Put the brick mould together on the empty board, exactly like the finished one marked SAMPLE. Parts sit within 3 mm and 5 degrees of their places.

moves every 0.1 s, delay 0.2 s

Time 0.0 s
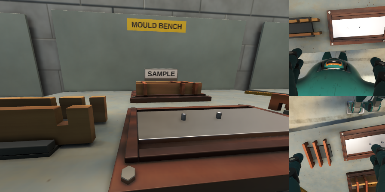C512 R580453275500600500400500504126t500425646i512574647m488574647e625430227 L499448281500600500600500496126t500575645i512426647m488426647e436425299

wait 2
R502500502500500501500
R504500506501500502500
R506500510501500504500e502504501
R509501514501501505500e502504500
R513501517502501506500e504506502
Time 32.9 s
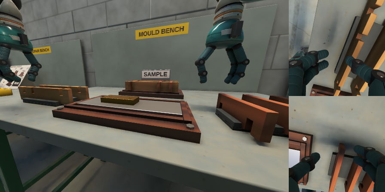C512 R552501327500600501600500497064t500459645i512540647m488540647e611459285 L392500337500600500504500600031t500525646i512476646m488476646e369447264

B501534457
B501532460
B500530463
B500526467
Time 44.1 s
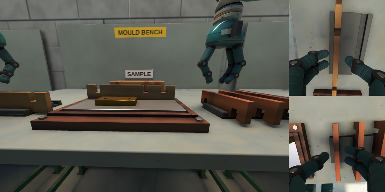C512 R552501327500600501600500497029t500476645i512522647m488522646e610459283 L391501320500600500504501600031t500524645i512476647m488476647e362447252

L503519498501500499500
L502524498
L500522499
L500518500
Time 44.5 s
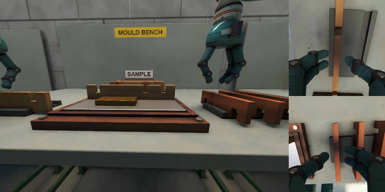C512 R552501327500600501600500497029t500476645i512522647m488522646e610459283 L392506320500600500504500600031t500524645i512476647m488476647e362447251

L501513500
L501506500
L500502500
hold
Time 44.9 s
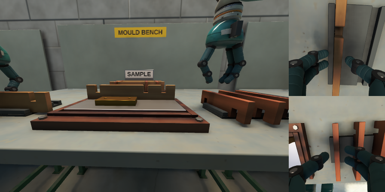C512 R552501327500600501600500497029t500476645i512522647m488522646e610459283 L392513320501600500504500600031t500524645i512476647m488476647e362448251

hold
Lt500497500i500504500m500504500
Lt500496500i500505500m500505500
Li500505500m500505500
Lt500496501i500505500m500505500
Lt500496501i500505500m500505500
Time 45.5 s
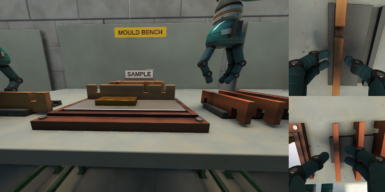C512 R552501327500600501600500497029t500476645i512522647m488522646e610459283 L392513320501600500504500600027t500523645i512479647m488479647e362448251

Lt500496500i500505500m500505500
Lt500495500i500505500m500505500
Lt500494500i500505500m500505500
Li500505500m500505500
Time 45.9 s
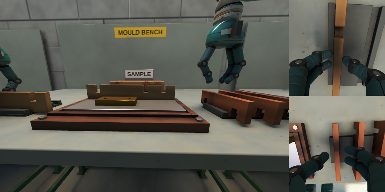C512 R552501327500600501600500497029t500476645i512522647m488522646e610459283 L392513320501600500504500600015t500518646i512485647m488485647e362448251

Lt500499500i500501500m500501500
Lt500488494i500509496m500509496
Lt500477487i500518491m500518491
Lt500469481i500524487m500524487
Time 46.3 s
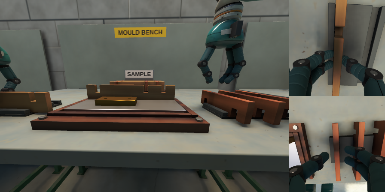C512 R552501327500600501600500497029t500476645i512522647m488522646e610459283 L392513320501600500504500600011t500516646i512487647m488487647e362448251

hold
L500498501t500471483m500524488
L500497501i500524488
L500495500
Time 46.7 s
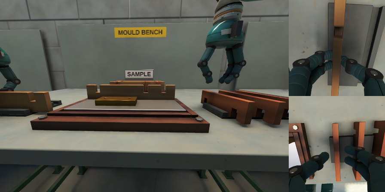C512 R552501327500600501600500497029t500476645i512522647m488522646e610459283 L392513320501600500504500600007t500513645i512488646m488488646e362448251

L501491500
L501486500
L500475500
L501464500
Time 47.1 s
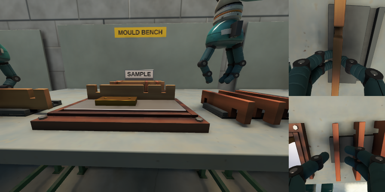C512 R552501327500600501600500497029t500476645i512522647m488522646e610459283 L392511320501600500504500600007t500513645i512488646m488488646e362448251

L503462501
L508466502500502500500e504493508
L518477505499511500500e506494514
L527488507499520500500
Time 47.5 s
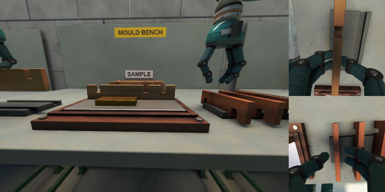C512 R552501327500600501600500497029t500476645i512522647m488522646e610459283 L393496320501600501504499600007t500513645i512488646m488488646e362447251

L530496507499527500500
L529498507499530500500
L528500506499531500500
L528499506500532500500
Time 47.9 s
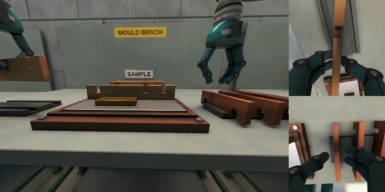C512 R552501327500600501600500497029t500476645i512522647m488522646e610459283 L404491323500600499536501593007t500513645i512488646m488488646e365445258

L528500506500532500500
L528500505499532500500e512498519
L529500504499532500500e513497519
L529498503500531500500
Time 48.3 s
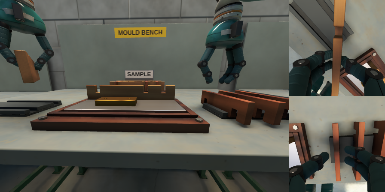C512 R552501327500600501600500497029t500476645i512522647m488522646e610459283 L416492325499600498575502566007t500513645i512488646m488488646e370445268

L528499502500531500500
L528500501499532500500
L528500499499532500500
L529500498500531500500
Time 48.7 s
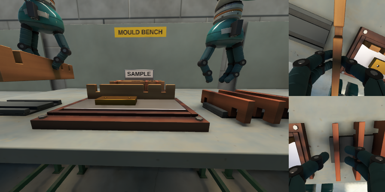C512 R552500327500600501600500497029t500476645i512522647m488522646e610459283 L430491326498600498598503518007t500513645i512488646m488488646e377444278

L529500497500531500500
L528499496500531500500t500472484e515498515
L528499494500532501500e515497514
L527500492500532501500e516498514
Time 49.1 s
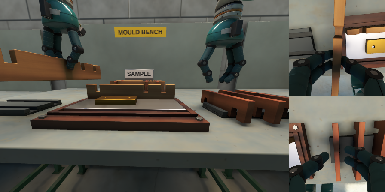C512 R552501327500600501600500497029t500476645i512522647m488522646e610459283 L443491325496600499595503470007t500513645i512488646m488488646e383445285

L527501491499531500500e515501513
L527499490499531500500e515500512
L526499488500532500500
L526498487501532500500
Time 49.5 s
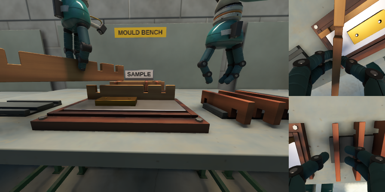C512 R552501327500600500600500497029t500476645i512522647m488522646e610459283 L453492322495600500575503434007t500513645i512488646m488488646e388444290

L525500486500531500500
L525500486500531501500
L526500485500531501500
L527500485500530500500e519498510
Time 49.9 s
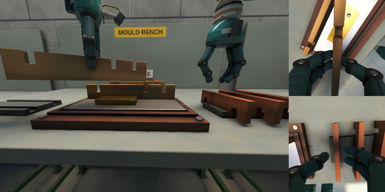C512 R552500327500600501600500497029t500476645i512522647m488522646e610459283 L466491315495600503530505405007t500513645i512488646m488488646e397445296

L529504483500522500500
L530509483500512500500
L523519487
L514527492
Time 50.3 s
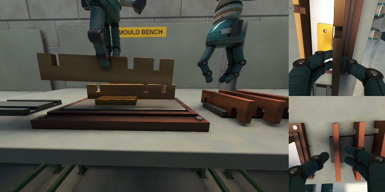C512 R552500327500600501600500497029t500476645i512522647m488522646e610459283 L478493308496600505497505400007t500513645i512488646m488488646e407445301

L506525496500500499500
L502517499
L501508500
L500502500
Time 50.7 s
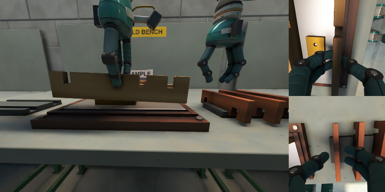C512 R552500327500600501600500497029t500476645i512522647m488522646e610459283 L482502306496600505496505400007t500513645i512488646m488488646e410449304

hold
hold
L500502500
L500504501
L500506501499500501500
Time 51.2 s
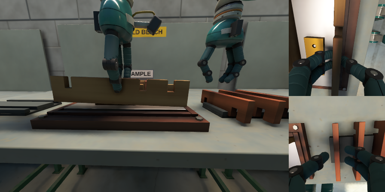C512 R552500327500600501600500497029t500476645i512522647m488522646e610459283 L482504306496600505496505400007t500513645i512488646m488488646e410450304

L500507500
L501507500500500500500
L501506500
L502504499
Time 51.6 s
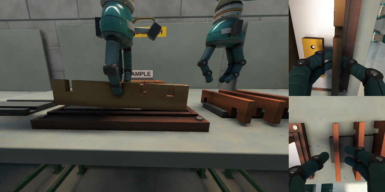C512 R552500327500600501600500497029t500476645i512522647m488522646e610459283 L482506306495600504496504400007t500513645i512488646m488488646e410452304

L503501500
L504500500
L504499500
L502500500500500499500
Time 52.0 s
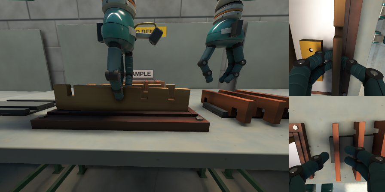C512 R552500327500600501600500497029t500476645i512522647m488522646e610459283 L483508306496600505496504400007t500513645i512488646m488488646e411453305

L501502500500500498500t500473485i500525487m500525487
L500503500500500498500
L499503500500500497500
L499502500
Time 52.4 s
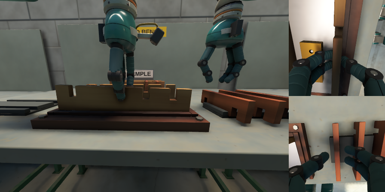C512 R552500327500600501600500497029t500476645i512522647m488522646e611459283 L484509306497600505496504400007t500513645i512488646m488488646e411454305

L499501500
hold
hold
Lt500486494i500513495m500513495
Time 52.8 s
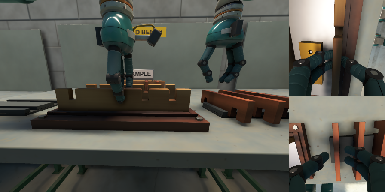C512 R552500327500600501600500497029t500476645i512522647m488522646e610459283 L483510306500600505496505400007t500513645i512488646m488488646e409454304

Lt500501500i500501500m500501500
L499500500t500502500i500499500m500499500
L499498500t500502500i500497500m500497500
L500490500t500503500i500496500m500496500e500490498
L500481500t500507500i500491500m500491500
L497475501t500509500i500491500m500491500
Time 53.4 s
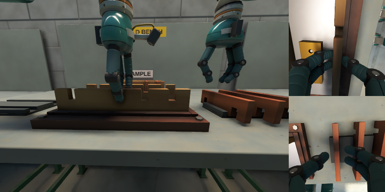C512 R552501327500600501600500497029t500476645i512522647m488522646e610459283 L483508306499600504496504400014t500517645i512486647m488485647e409453304

L490475501t500506500
L475477505t500503500
L461484508t500501500
L450490510499500500500i500499500m500499500
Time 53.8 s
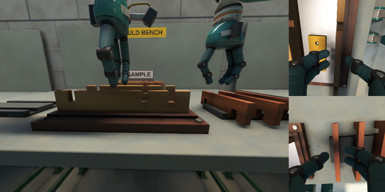C512 R552501327500600501600500497029t500476645i512522647m488522646e610459283 L478498307500600505496505400030t500524645i512477647m488477647e404449300

L447493511
L446494511499500500500e461499468
L447493511499500501500e464497466
L447494511499500501500e468499466
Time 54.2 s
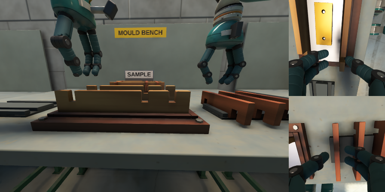C512 R552501327500600501600500497029t500476645i512522647m488522646e611459283 L455494312500600504496504400031t500525645i512476647m488476647e385449288

R500500499 L447494510499500500500e472500467
R500505494 L447494511499500500500e475499467
R499512488 L446495511499500501500e481498470
R499517487 L447495511499500501500e484499473
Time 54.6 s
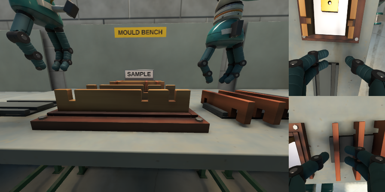C512 R552502326500600501600500497029t500476645i512522647m488522646e611459282 L432492317500600502496502400031t500525645i512476647m488476647e372448273

R499517490 L448493511
R499520493 L452495510
R500522496 L459497508499500501500
R501516498 L470496506
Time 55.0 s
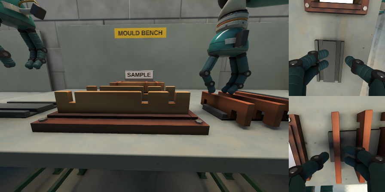C512 R551511321500600501600500497029t500476645i512522647m488522646e613463280 L410490321500600501496501400031t500525645i512476647m488476647e366448262

R501511499 L481498504
R500505500 L491499502
hold
L500500500500500500500
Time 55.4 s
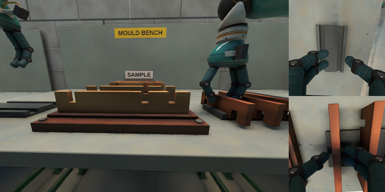C512 R552516321500600501600500497029t500476645i512522647m488522646e614465280 L400489323500600500496500400031t500525645i512476647m488476647e365448259

L501500500
Rt500504500i500496500m500497500
Rt500505500i500495500m500496500
Rt500505500i500495500
Rt500505500i500495500m500496500
Rt500505500i500495500m500496500
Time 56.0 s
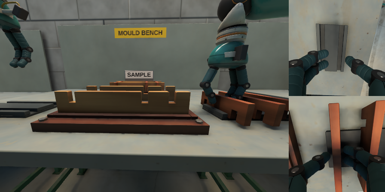C512 R551516321500600501600500497022t500480645i512519647m488520646e614465280 L400489323500600500496500400031t500525645i512476647m488476647e365448260

Rt500505500i500495500m500496500
Rt500505500i500495500m500496500
Rt500505500i500497500m500496501
Rt500499500i500500499m500496501
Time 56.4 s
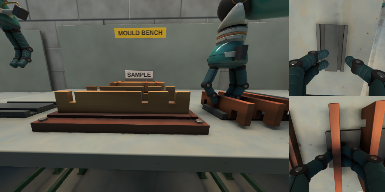C512 R551516321500600501600500497013t500485646i512514647m488515646e614465280 L400489323500600500496500400031t500525645i512476647m488476647e365448260

Rt500506498i500494498m500497499
R500500500t500518491i500485493m500488494
R500498500t500529484i500477490m500480490
R500496500t500530481i500475488m500477488
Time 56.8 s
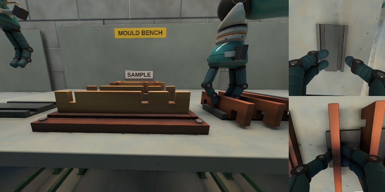C512 R551515321500600501600500497009t500487646i512513647m488513647e614465280 L400489323500600500496500400031t500525645i512476647m488476647e365448260

R500491500t500529482
R499485500
R495472500t500528483
R488461500
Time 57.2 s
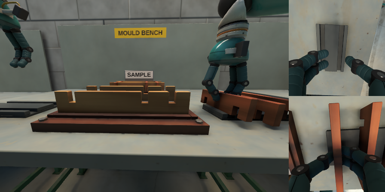C512 R551513321500600501600500497007t500488645i512513646m488513646e614464280 L400489323500600500496500400031t500525645i512476647m488476647e365448260

R475460501499500499500
R462466501e469477524
R452477501e463472523 Le501500500
R447485500500500499500e458476523
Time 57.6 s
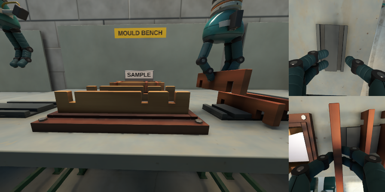C512 R543497321500600500600500497007t500488645i512513646m488513646e608458285 L400489323500600500496500400031t500525645i512476647m488476647e365448260

R445492500e455485523
R444499499500500499500e453493522
R444500500
R444499500
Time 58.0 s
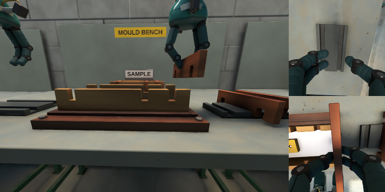C512 R521491321502600499600498497007t500488645i512513646m488513646e591447295 L400488323500600500496500400031t500525645i512476647m488476647e365446260

R445501500500500500500
R445501501
R446501501500501499500
R446501500
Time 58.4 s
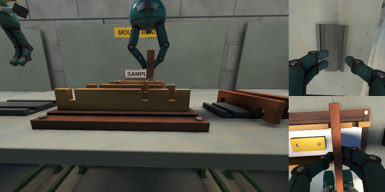C512 R496491321503600499600497497007t500488645i512513646m488513646e568446302 L400488323500600500496500400031t500525645i512476647m488476647e365447260

R445501501
R446502502501499500500
R451502501
R459503500501500500500t500527484m500476488
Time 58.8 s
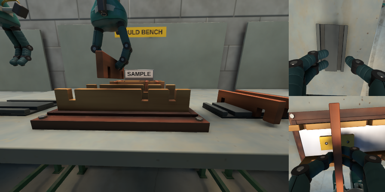C512 R469491322505600499600495496007t500488645i512513646m488513646e537446302 L400488323500600500496500400031t500525645i512476647m488476647e365447260

R472505500
R483507500
R493505501
hold
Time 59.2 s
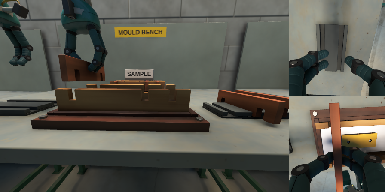C512 R457493322505600499600495496007t500488645i512513646m488513646e524446298 L400488323500600500496500400031t500525645i512476647m488476647e365447260

hold
hold
R500503498501500500500
R500506497503501499500
